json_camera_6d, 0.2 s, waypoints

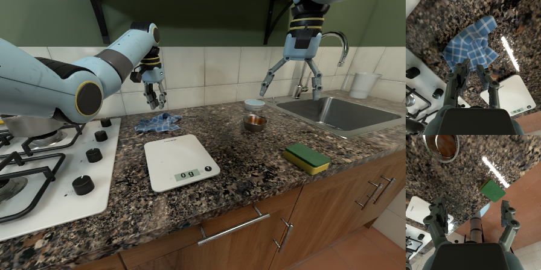R 228 -103 435, 0 88 48, 91 20 -36, 104. L -170 -112 615, 1 81 58, 96 16 -24, 14. Head 24 29. Camera 289, 0 -88 -48
{"right": {"position": [0.228, -0.103, 0.435], "rotation": [0.411, -0.438, 0.799, 0.912, 0.198, -0.360], "gripper": 0.104}, "left": {"position": [-0.170, -0.112, 0.615], "rotation": [0.290, -0.559, 0.777, 0.957, 0.162, -0.240], "gripper": 0.014}, "head": [0.422, 0.501]}

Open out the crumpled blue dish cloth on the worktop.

{"right": {"position": [0.228, -0.102, 0.435], "rotation": [0.411, -0.438, 0.799, 0.911, 0.198, -0.361], "gripper": 0.104}, "left": {"position": [-0.173, -0.094, 0.622], "rotation": [0.553, -0.462, 0.693, 0.833, 0.318, -0.453], "gripper": 0.007}, "head": [0.423, 0.500]}
